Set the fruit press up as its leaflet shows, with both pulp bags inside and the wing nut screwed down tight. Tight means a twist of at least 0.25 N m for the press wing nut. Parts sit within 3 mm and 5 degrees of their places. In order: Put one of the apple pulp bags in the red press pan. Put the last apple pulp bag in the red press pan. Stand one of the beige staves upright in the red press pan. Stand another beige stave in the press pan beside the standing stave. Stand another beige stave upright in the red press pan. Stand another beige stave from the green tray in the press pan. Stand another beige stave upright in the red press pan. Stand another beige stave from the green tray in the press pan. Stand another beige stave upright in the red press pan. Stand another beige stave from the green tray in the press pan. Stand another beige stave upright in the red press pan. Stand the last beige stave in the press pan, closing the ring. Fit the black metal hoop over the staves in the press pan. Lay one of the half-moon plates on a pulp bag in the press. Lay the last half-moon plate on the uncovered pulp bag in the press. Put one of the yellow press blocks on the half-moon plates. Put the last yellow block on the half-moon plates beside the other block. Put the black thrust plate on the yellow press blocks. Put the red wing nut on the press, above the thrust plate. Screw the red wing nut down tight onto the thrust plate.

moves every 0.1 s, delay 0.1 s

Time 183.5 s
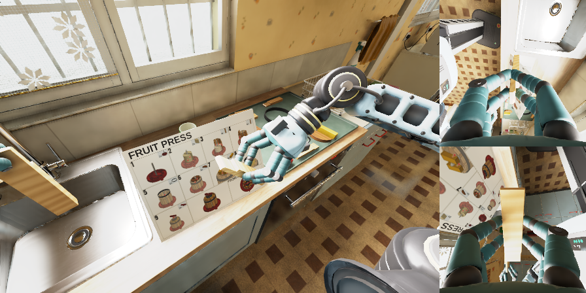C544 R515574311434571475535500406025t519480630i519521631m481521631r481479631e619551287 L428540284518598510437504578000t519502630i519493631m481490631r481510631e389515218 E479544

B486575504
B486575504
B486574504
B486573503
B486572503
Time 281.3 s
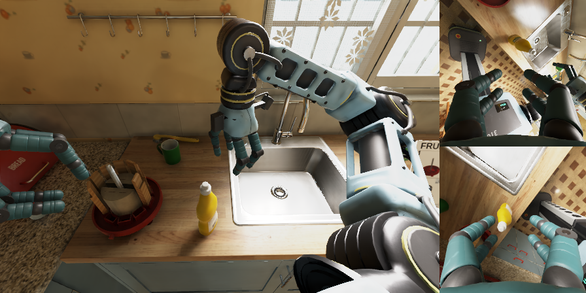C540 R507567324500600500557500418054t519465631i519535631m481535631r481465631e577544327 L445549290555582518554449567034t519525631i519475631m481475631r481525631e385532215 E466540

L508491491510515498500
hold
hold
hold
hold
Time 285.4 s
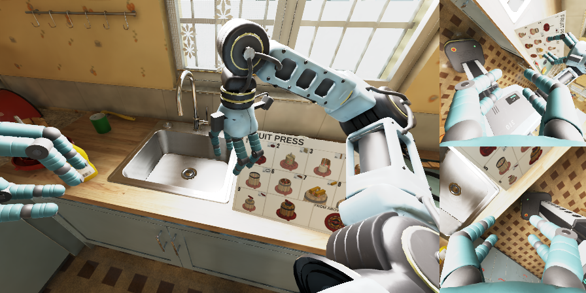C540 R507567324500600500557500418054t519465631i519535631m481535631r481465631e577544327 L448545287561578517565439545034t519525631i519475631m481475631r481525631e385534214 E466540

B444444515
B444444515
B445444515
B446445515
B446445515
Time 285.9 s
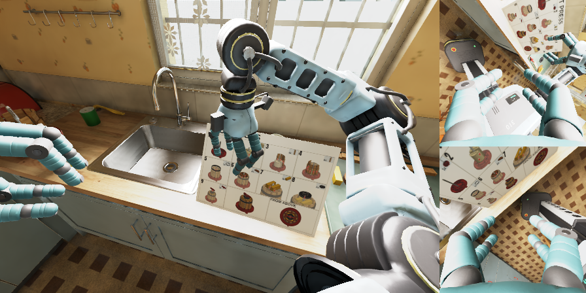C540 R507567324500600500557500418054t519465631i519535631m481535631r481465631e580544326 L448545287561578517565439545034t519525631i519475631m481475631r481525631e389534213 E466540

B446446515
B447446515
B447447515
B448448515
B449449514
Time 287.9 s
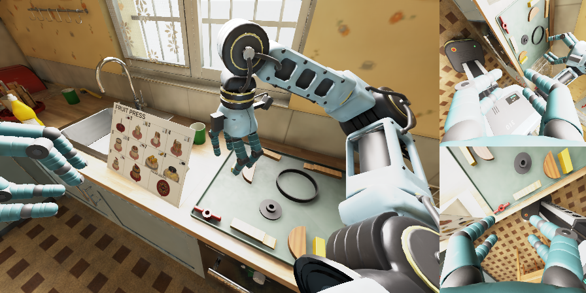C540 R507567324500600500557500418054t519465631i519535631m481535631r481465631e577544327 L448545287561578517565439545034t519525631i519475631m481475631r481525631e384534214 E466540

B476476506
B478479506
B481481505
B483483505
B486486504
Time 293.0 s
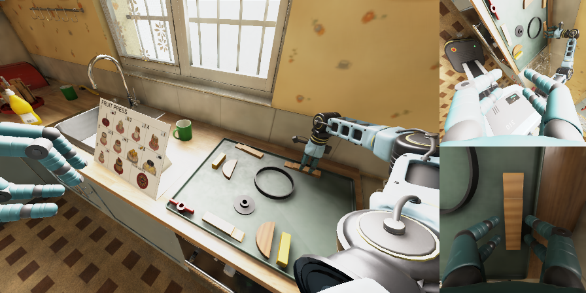C540 R594637384500600500547500588039t519472631i519527631m481528631r481472631e598558311 L448545287561578517565439545034t519525631i519475631m481475631r481525631e384534214 E466540

R499510498
hold
hold
hold
hold
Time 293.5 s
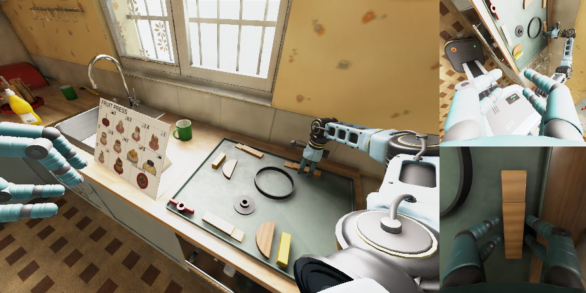C540 R594642384499600500546500589039t519472631i519527631m481528631r481472631e597559312 L448545287561578517565439545034t519525631i519475631m481475631r481525631e384534214 E466540

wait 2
Rt500506500i500493500m500494500r500507500
R499499498t500503500i500496499m500496499r500504499
Rt500510497i500483495m500484495r500517495
R499499497t500505500i500494500m500495500r500506500
Rt500502500i500497500m500498500r500503500
Rt500511497i500483494m500483495r500518494
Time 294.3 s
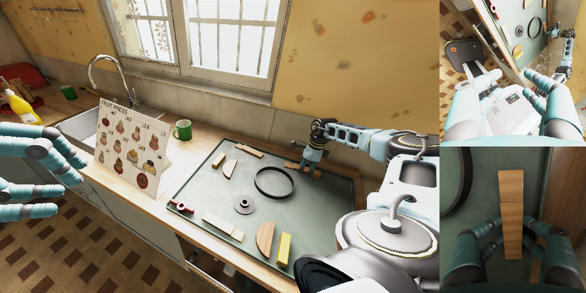C540 R594642384499600500547500589028t519477630i519522631m481522630r481478631e597559312 L448545287561578517565439545034t519525631i519475631m481475631r481525631e384534214 E466540

Rt500520492i500469485m500469486r500531485
Rt500524489i500464480m500464481r500536480
hold
hold
hold
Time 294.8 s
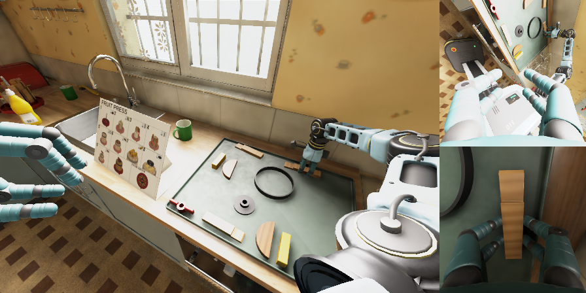C540 R594642384499600500547500589025t519479630i519521631m481521631r481480630e597559312 L448545287561578517565439545034t519525631i519475631m481475631r481525631e384534214 E466540

hold
R499498499
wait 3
R500490498
R498481498
R490467496499498501500
R478457493498495503500
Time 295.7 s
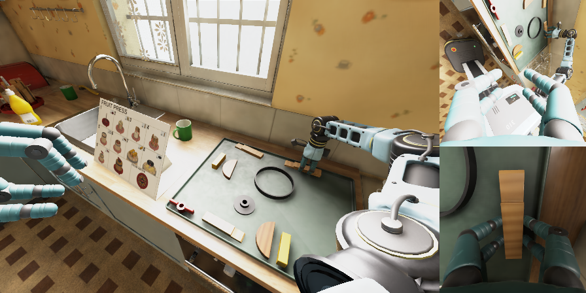C540 R593639383500600500546500589025t519479630i519521631m481521631r481480630e598558311 L448545287561578517565439545034t519525631i519475631m481475631r481525631e384534214 E466540

R460451488496490507500
R444451483495485510500
R432452480494481512500
R426453479493480513500
R424453478494480514500
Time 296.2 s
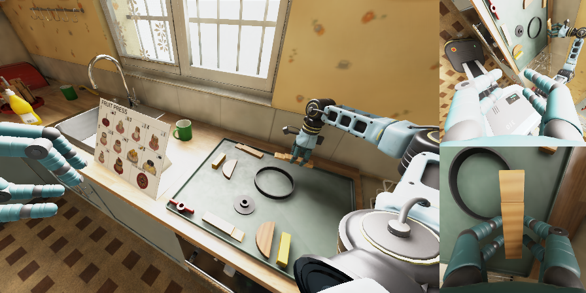C540 R575621379490599495531508595025t519480630i519521631m481521631r481480630e600555308 L448545287561578517565439545034t519525631i519475631m481475631r481525631e384534214 E466540

R423454477494480515500
R424454474495480516500
R425455470495479517500t500521491m500464480
R428456462496480517500
R431457455497480518500
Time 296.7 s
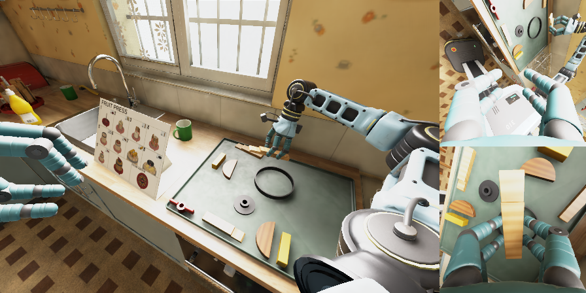C540 R545603369473595483501518598025t519479630i519521631m481521631r481480630e598555311 L448545287561578517565439545034t519525631i519475631m481475631r481525631e384534214 E466540

R434459449498481518500
R437460445498481519500
R438461443499482519500
R438461442499482519500
R438461442500482520500
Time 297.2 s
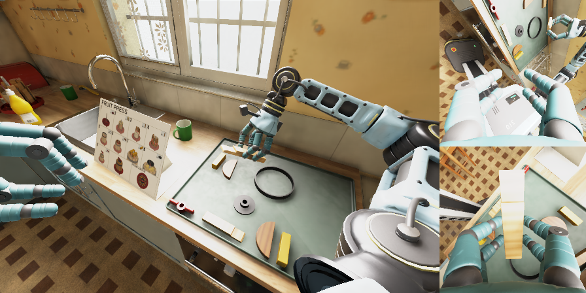C540 R519587349458586473472516595025t519479630i519521631m481521630r481480630e597554312 L448545287561578517565439545034t519525631i519475631m481475631r481525631e384534214 E466540

R439462442500483520500e489498511
R443464445501484519500e488497512 Le500498500
R448468450501486518500
R459474460501489514500
R471481471500493511500
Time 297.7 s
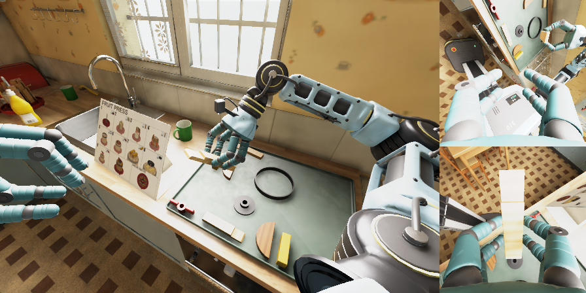C540 R496574329445575464450505586025t519479630i519521631m481521630r481480630e593554316 L448545287561578517565439545034t519525631i519475631m481475631r481525631e384534214 E466540

R483489483500496507500
R492494491
hold
hold
hold
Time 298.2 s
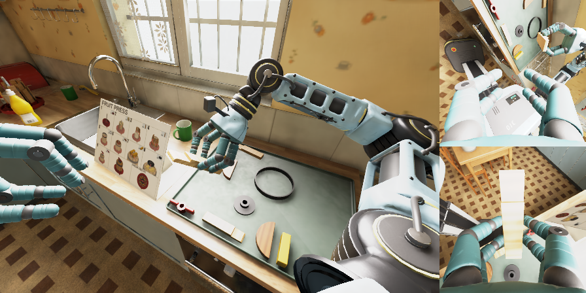C540 R490570323441571461445500584025t519479630i519521631m481521630r481480630e591554318 L448545287561578517565439545034t519525631i519475631m481475631r481525631e384534214 E466540

hold
B502504500
B507514499
B514529498
B520541498
B523546498
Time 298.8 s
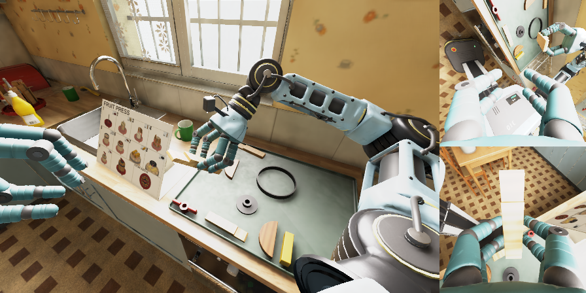C540 R489570323441570461445500584025t519479630i519521631m481521630r481480630e587554318 L447545287560578517566440545034t519525631i519475631m481475631r481525631e381534213 E466540

B522544498
B518536498
B512523499
B507508500
B510500500
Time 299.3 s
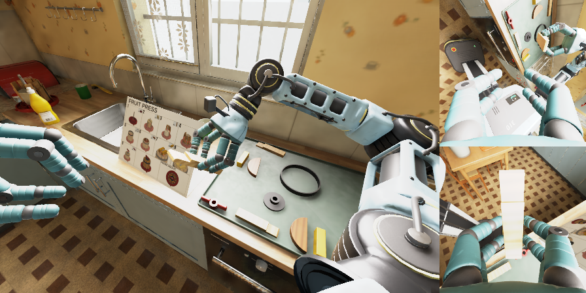C540 R491570323442571461445501584025t519479630i519521631m481521630r481480630e595554319 L449546287561577517565438545034t519525631i519475631m481475631r481525631e388533214 E466540

B521499499
B534500499
B543501499
B546502499
B544502499
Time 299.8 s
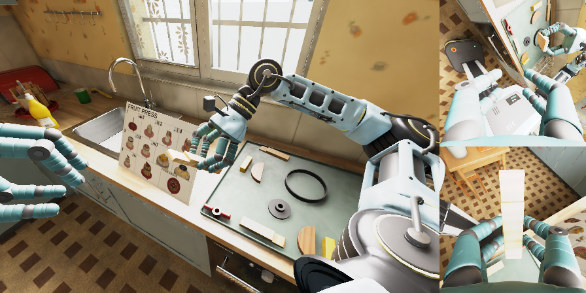C540 R490570323441571461445500584025t519479630i519521631m481521630r481480630e589554320 L447545287560578517566439545034t519525631i519475631m481475631r481525631e383534215 E466540

B537501499
B527500499
B514500500
hold
hold
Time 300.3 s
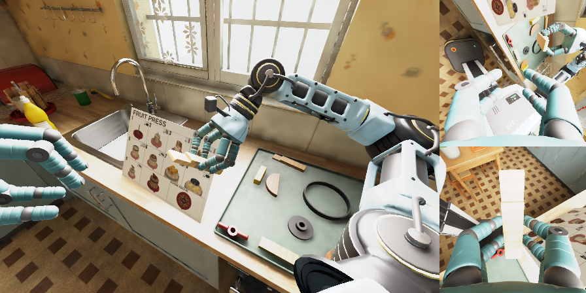C540 R491570322441571461445501584025t519479630i519521631m481521630r481480630e592554316 L449545286561578517565439545034t519525631i519475631m481475631r481525631e385533212 E466540

hold
hold
R498501502
hold
hold
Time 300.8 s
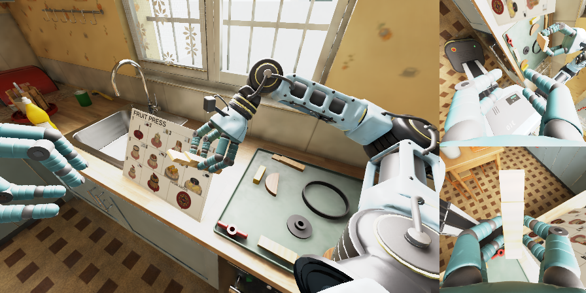C540 R490570323441571461445501584025t519479630i519521631m481521630r481480630e591554319 L448545287561578517565439545034t519525631i519475631m481475631r481525631e384534214 E466540

hold
hold
hold
hold
R497497494 L506493503
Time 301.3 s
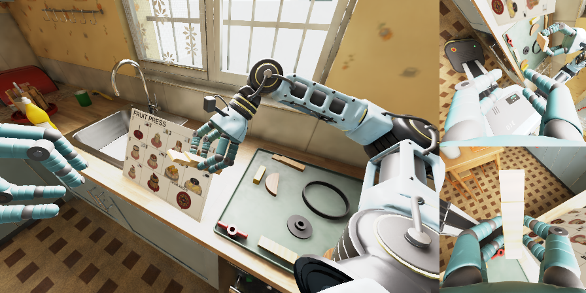C540 R490570323441571461445500584025t519479630i519521631m481521630r481480630e591554319 L448545287561578517565439545034t519525631i519475631m481475631r481525631e384534214 E466540

R493493486 L512485507
R486486472500500501500t500520492i500464479 L517479510
R479480460 L518478511501501500500
R474476452 L514484508
R472475450499500502500
